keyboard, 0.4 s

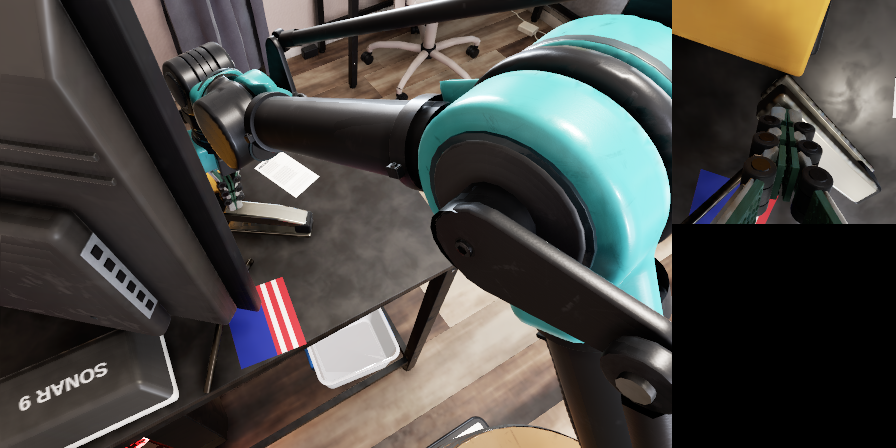R -199 636 462, -6 100 -4, 87 7 49, 0. Camera 717, -2 84 54, 100 3 0

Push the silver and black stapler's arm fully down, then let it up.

> d13 r63 w3 z43
